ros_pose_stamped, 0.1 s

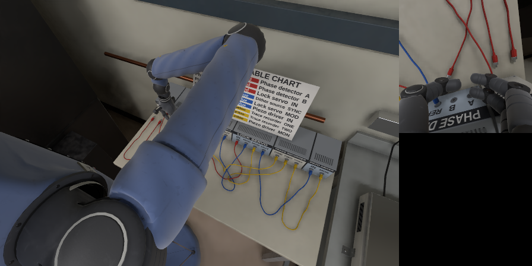R 647 158 72, 2 0 -100, 36 93 1, 16, tips 0 -20 159, 15 19 161, -15 19 160. Base. Camera 135 -369 1001, 45 31 -84, 47 -88 -7
pose: {position: {x: 0.6473, y: 0.1581, z: 0.0716}, orientation: {x: 0.182, y: 0.983, z: 0.002, w: 0.008}}
gripper: {position: 0.0159}
thumb: {thumb_x: 0.0000, thumb_y: -0.0197, thumb_z: 0.1589}
index: {index_x: 0.0152, index_y: 0.0187, index_z: 0.1606}
middle: {middle_x: -0.0152, middle_y: 0.0188, middle_z: 0.1601}
base: {forward: 0.0000, left: 0.0000, turn_left: 0.000}

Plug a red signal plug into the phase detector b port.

pose: {position: {x: 0.6380, y: 0.1328, z: 0.0727}, orientation: {x: 0.258, y: 0.966, z: 0.002, w: 0.003}}
gripper: {position: 0.0158}
thumb: {thumb_x: 0.0000, thumb_y: -0.0196, thumb_z: 0.1590}
index: {index_x: 0.0152, index_y: 0.0186, index_z: 0.1607}
middle: {middle_x: -0.0152, middle_y: 0.0186, middle_z: 0.1602}
